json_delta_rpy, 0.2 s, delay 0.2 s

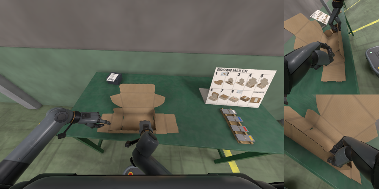R 352 -6 58, 7 0 -100, 100 1 7, 0, tips 17 37 123, 24 51 125, 6 51 123, -13 51 121. L 371 267 96, 3 -9 -100, -35 93 -10, 0, tips 35 -77 94, 30 -110 120, 6 -40 65, -13 -37 59. Base. Head 0 49. Camera 128 0 667, 66 0 -75, 0 -100 0

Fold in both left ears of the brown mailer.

{"right": {"position": {"x": 0.0, "y": -0.8, "z": 0.6}}, "left": {"position": {"x": -13.2, "y": 2.0, "z": -15.2}, "rotation": {"roll": -0.7, "pitch": -0.3, "yaw": 0.2}}}
